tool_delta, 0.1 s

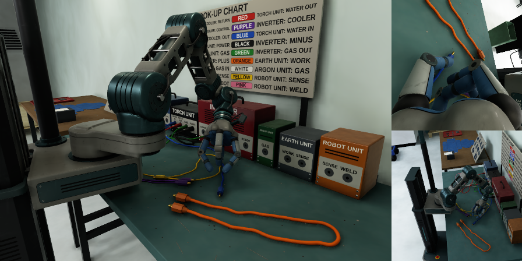R 60 323 701, -15 67 -73, -98 -1 19, 26, tips 0 -22 158, -13 0 128, 0 22 157, 23 0 97. Base. Camera 391, -1 28 96, 100 2 0

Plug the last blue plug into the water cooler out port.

R496500503503503499501t500499500i499500499m500500500r501500502 B500500500
